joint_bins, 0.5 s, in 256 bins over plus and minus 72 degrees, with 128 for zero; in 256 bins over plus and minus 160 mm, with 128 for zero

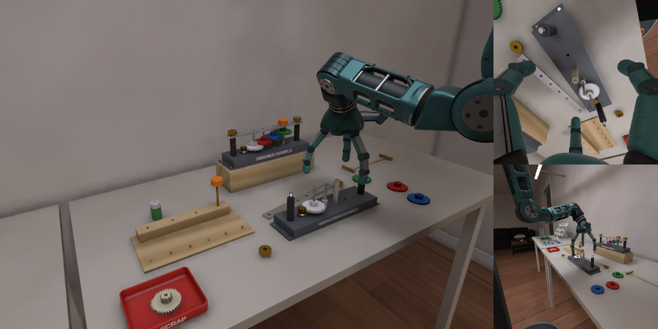R joints -18 1 103 -38 -91 -111, 406 33 926, 0 0 -100, -56 83 0, 132, tips 0 -72 153, 65 37 153, -65 38 153. Torso joints 836. Base. Camera -151 546 1257, 83 -39 -40, -44 -90 -3

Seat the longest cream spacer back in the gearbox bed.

128 128 126 128 130 129 171 128 135 128 116 120 128 139 122 128 128 128 128 128
